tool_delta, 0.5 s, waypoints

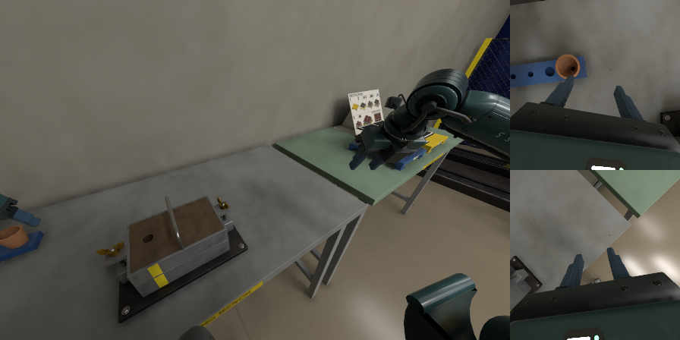R 290 237 387, -1 90 44, 100 1 0, 44. L -625 356 291, -16 92 35, 97 8 22, 74. Base. Camera 478, 0 55 84, 100 0 0

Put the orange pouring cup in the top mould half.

R500500500 L519435535513505446500 B500500500
